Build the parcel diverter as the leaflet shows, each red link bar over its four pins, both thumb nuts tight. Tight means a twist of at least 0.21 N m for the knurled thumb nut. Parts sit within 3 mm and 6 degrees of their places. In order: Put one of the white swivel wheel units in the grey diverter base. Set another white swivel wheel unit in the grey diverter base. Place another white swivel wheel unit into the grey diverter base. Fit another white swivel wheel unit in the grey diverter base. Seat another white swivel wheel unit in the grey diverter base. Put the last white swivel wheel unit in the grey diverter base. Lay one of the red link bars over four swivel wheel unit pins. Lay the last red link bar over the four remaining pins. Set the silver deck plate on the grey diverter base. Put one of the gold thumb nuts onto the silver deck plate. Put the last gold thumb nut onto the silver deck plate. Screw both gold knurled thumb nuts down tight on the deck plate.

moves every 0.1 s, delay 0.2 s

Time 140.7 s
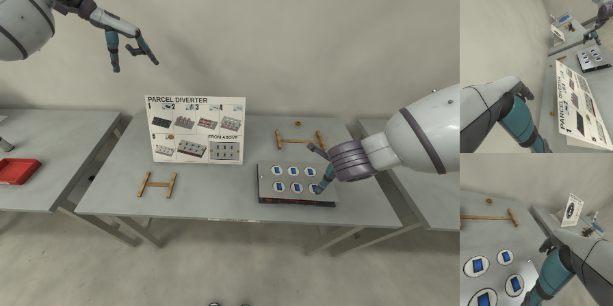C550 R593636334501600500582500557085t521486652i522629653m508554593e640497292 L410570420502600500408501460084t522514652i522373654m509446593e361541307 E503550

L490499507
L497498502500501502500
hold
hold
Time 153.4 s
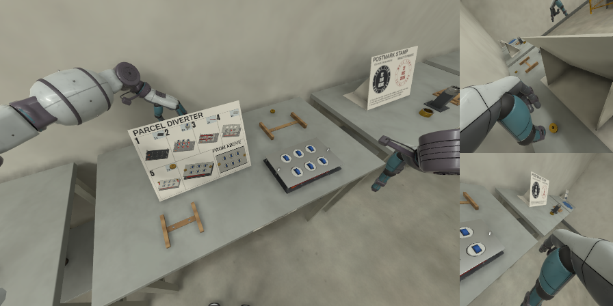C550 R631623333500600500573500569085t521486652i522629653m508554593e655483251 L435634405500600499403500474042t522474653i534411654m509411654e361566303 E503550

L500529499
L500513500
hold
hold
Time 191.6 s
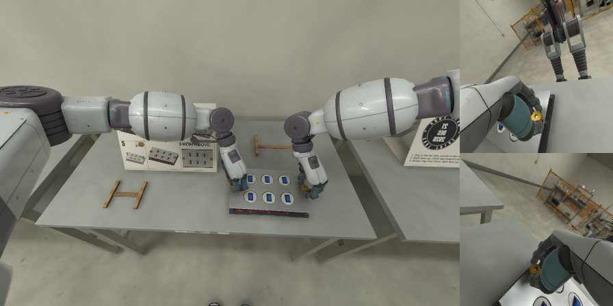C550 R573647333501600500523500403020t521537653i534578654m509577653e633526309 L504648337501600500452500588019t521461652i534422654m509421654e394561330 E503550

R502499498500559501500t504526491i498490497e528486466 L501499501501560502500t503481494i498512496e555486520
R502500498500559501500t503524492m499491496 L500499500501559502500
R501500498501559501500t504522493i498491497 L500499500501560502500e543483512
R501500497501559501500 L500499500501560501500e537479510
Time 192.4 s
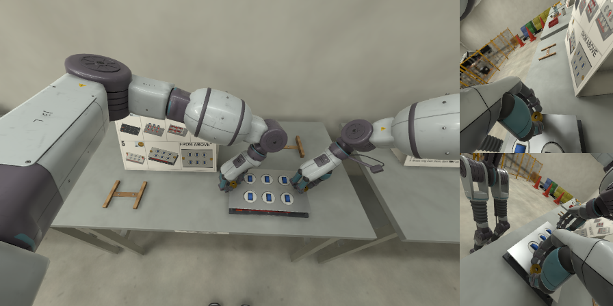C550 R573647333501600499401501486020t520538653i533579654m508578654e655518281 L504648337501600499592499539020t520463653i533423654m509422654e430550343 E503550

R500501500501473500500i500501500 L499501501500473501500t500499499i500499500m500499500e492509499
R499501500500456500500t500499500m500501500 L499500501500456500500t500500499i500498500m500498500
R499500501500446500500t500496499i500505500m500504500 L499500501500446500500t501503500i500496500m500495500e472517494
R498500501499442500500t500496500 L499500501499442499500t501503500
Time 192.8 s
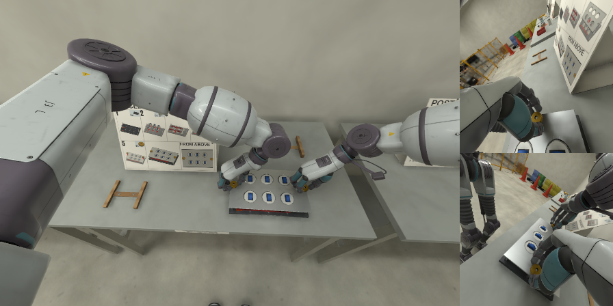C550 R573646333500600500401500487024t521536653i534580654m508580654e656519280 L504648338500600500593500538024t519465653i534422654m509420654e432546344 E503550

R498499501499442499500t500497500i500502500e461498549 L499500501499442499500i500497500
R497501500499442499500 L498500500499442499500t501501500i500498500
R498500500500443499500 L499499500500442499500
R498500501500443498500t501499500e458489538 L499499499500442499500i500499500e442512478
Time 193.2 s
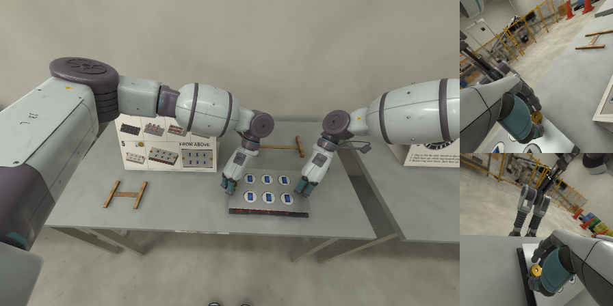C550 R573647333499600500440499420031t521533653i534585654m508584654e644520297 L504648338499600500539500592031t520468653i534417654m509416654e419553340 E503550

R499500500500442498500i500501500 L499500499500442498500e442506476
R499500499500442498500e467493526 L499500499500442498500
R499499500501446498500e479498516 L499499500500445498500
R499499500501452499500m501500500 L500498499500451497500
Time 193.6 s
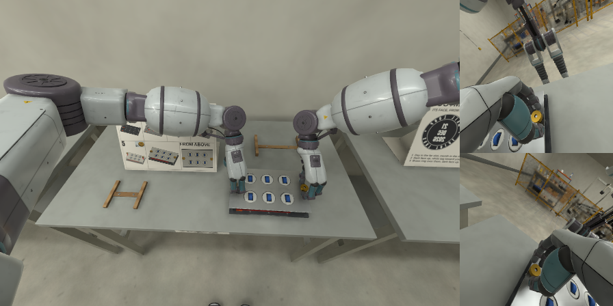C550 R573647333499600500517500401032t521532653i534584654m508584654e629517312 L504648338498600501459498591032t521468653i534416654m509415654e399557332 E503550

R500500500501457499500e492502506 L501498499500456497500e465490479
R500501500501462499500e499506502 L500499499500462498500
R500501500501467499500 L500500500500467498500
R500500501501471499500e496495502 L501499499500470498500
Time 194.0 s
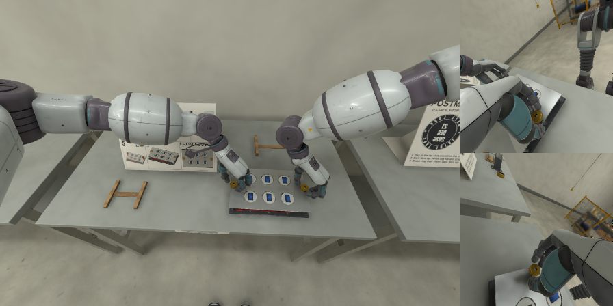C550 R573646333499600499577500436033t521532653i534585654m509584654e622517317 L504648338498600500410498543032t521468653i534416654m509415654e382554324 E503550

R499500500501472499500e505504497 L500500498500471499500e483507487
R499500499500471500500e510507494 L500499498500471499500e479531480
R500500499501469500500 L501500499501469499500e479549474
R500499499501468500500 L500500500501468499500
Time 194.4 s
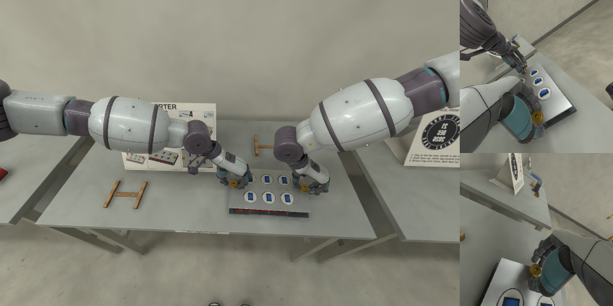C550 R572647333500600499597500475033t521532653i534585654m509584654e623518316 L503648338499600499400499500032t521468653i534416654m509415654e375551320 E503550

R500499499501467500500e504489494 L500499500501466499500
R500500500500464501500e518499485 L500499500501463500500
R501501499500460501500e526503479 L501500499501459500500
R502501499501456501500 L502500500502455500500
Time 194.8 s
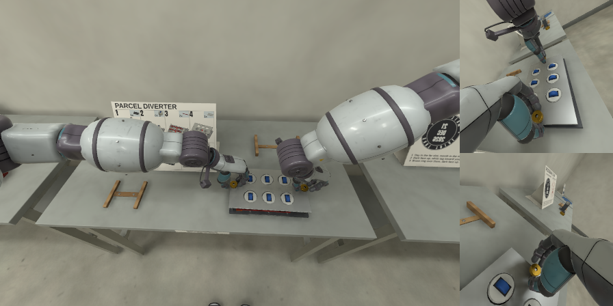C550 R573647333501600499598500520033t521532653i534585654m509584654e625516315 L504648338499600499410499456032t521468653i534416654m509415654e370567311 E503550

R502500499501450501500 L503499500502449500500
R501499499501450501500t500502500i500498500m500497500 L501499500501450500500t501498500i500502500m500503500e538544508
R500499499501460501500t500504500i500496500m500496500 L501500499501459501500t501496500i500504500m500505500
R500499499501474501500i500496500m500496500 L501500500502474502500
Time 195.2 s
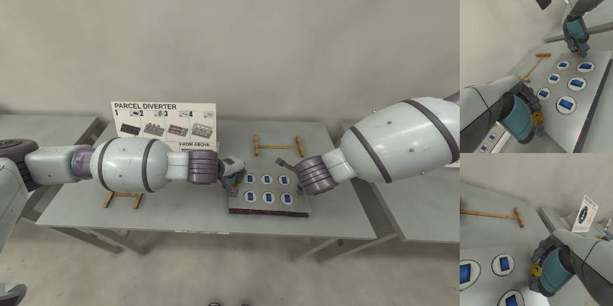C550 R573647333501600499567500574033t521532653i534585654m509584654e634513306 L503648337500600499453499412032t521468653i534416654m509415654e375584309 E503550

R501500500500488501500t500503500i500496500m500495500 L501501500501488502500t500497500i500504500m500505500
Rt500503500i500496500 L499500501501496501500t500502500i500504500m500504500
R499500500i500496500m500501500
Rt501509498i499496499m499496498 Lt501489498i499503499m500504498
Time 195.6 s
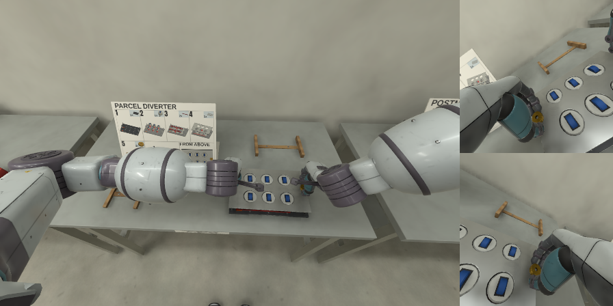C550 R572647333501600500532500595024t522535653i534581654m509580654e639508298 L504647337500600500492500400025t521466653i534420654m509421654e385594311 E503550

R499500499500505500500t502522493i498490496m499489495 L500501499500505501500t502479494i499507497m500508496
R499500500500514501500t503524492i498489496m499487495 L500500499500514501500t502482496i499506498m500506497e487486498
R499500501501528501500t502519494m499489496 L500500500500528500500t502481495i499508498m500508497
R499500501501543500500t503522493i498488497m499487496 L500500500499543499500t502478494i498510497m500510496e463463491
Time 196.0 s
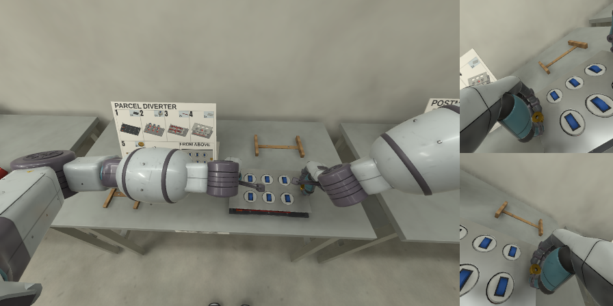C550 R573647333500600500534500594020t521538652i534579654m509579654e640508298 L504648337500600500491500400021t521464653i533422654m509424654e385594311 E503550

R498500501500551499500t503525491i498487496m499487495 L499500500499550499500t502477493i498511497
R498500501499549499500t503528490i498486495m500486494 L499500500499549499500t502476492i498512496m499512495e472458496
R498500501499545500500t503525492i498487496m500487495 L499500500499545499500t502474491i498514495m499513494
R499500500500540500500t503524492i498488496 L500500500499539499500t502476492i498513496m499512495
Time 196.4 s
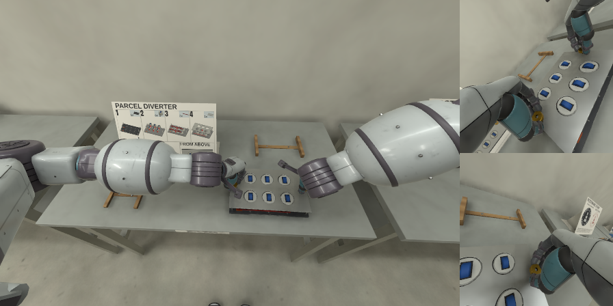C550 R573647333499600501577500564019t521538652i534578654m508578654e634515307 L504648337498600500441499419019t522462653i533422654m509423654e374581309 E503550

R499500500500535499500t503523493i498489497m499488495e492514510 L500500500498534498500e499464511
R499500500499532499500t503521494i498490497m499489496 L499500500498532499500
R499500500499531500500t503519494 L499500500499531499500t502478492i498512496m500510495
R500500500500530500500t502518494i498490497m500490496 L499500500499530500500e514470518
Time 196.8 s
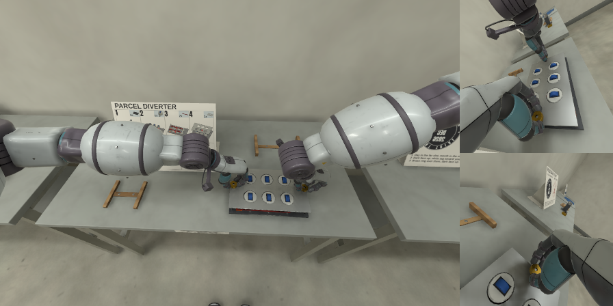C550 R572647333500600501599500511019t521538652i534578654m509578654e629522312 L504648337499600501407499464019t522462652i534422654m508424654e370566312 E503550

R500500500500530500500t502517495 L499500500499529500500t501479493m500510496
R500500500499530500500t501516495i498491497m500491496e504511498 L500500500499530501500e518488516
R499500500499532500500t501517495e503506498 L499500500499532501500t501478492i498514495m500512495e519498514
R500501500500536500500e499497500 L500500500499536501500
